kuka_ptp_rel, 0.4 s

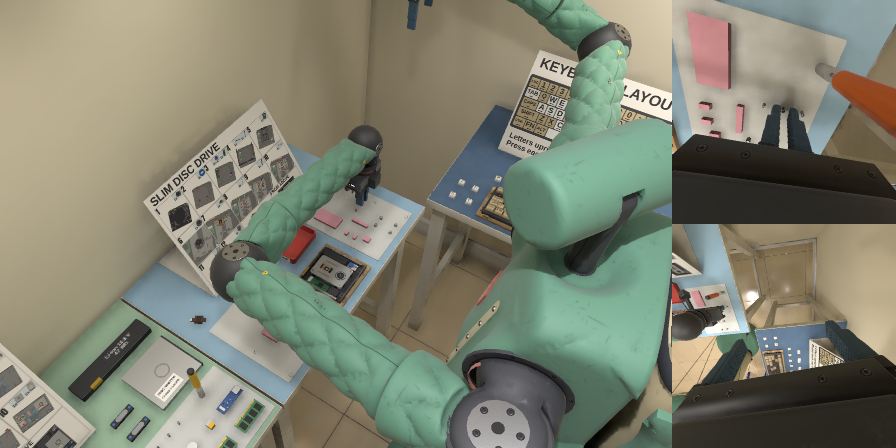R joints -27 88 54 105 95 -116 14, 543 -718 1225, 0 0 -100, 0 -100 0, 110. L joints 78 -12 -98 85 -101 83 -88, 548 -412 828, 0 0 -100, -12 -99 0, 11. Torso joints 668. Camera 174 535 1978, 27 -57 -78, -90 -44 0

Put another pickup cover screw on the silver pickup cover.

L: PTP_REL {A1 -0.08, A2 0.03, A3 -0.10, A4 0.07, A5 -0.08, A6 -0.07, A7 0.07}
